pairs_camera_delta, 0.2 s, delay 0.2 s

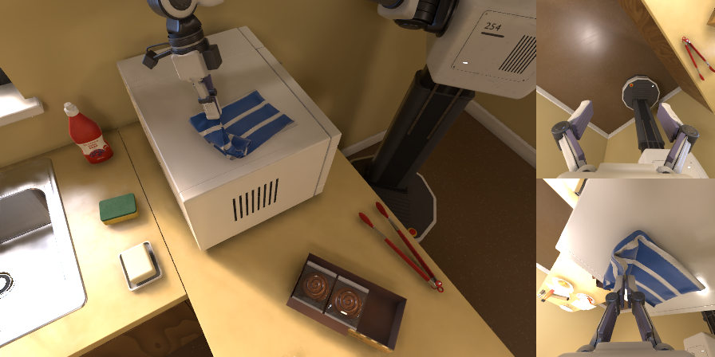R -114 -141 680, 21 74 64, 19 -67 72, 3. L 750 29 546, -4 55 84, -96 -24 12, 96. Camera 844, 4 -55 -84

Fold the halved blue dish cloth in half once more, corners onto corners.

R: position x=+3 y=-3 z=+3 rotation rx=+1.2 ry=-0.4 rz=-1.2 grip=+1 | L: position x=+0 y=+0 z=+0 rotation rx=-0.1 ry=-0.1 rz=+0.0
